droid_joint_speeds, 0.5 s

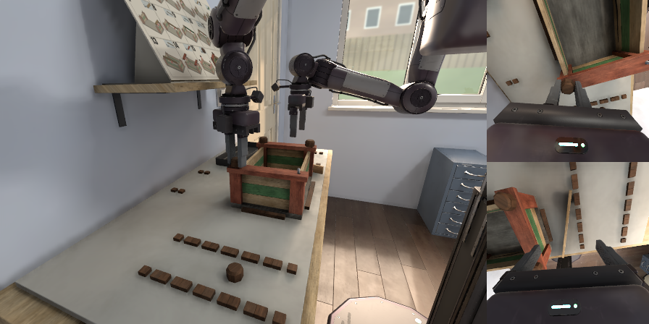R joints 3 -8 -14 105 -20 -112 33, 437 -80 153, 0 0 -100, 0 -100 0, 110. L joints 87 44 -110 88 -68 -2 27, 504 246 138, 0 0 -100, -95 30 -1, 26. Torso joints 938. Camera 251 702 323, 43 -83 -34, -89 -45 -3

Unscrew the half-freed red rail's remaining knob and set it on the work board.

[0.00, 0.00, 0.00, 0.00, 0.00, 0.00, 0.00, 0.00, -0.14, 0.04, 0.21, -0.01, -0.10, -0.10, 1.02, 1.00, 0.000]
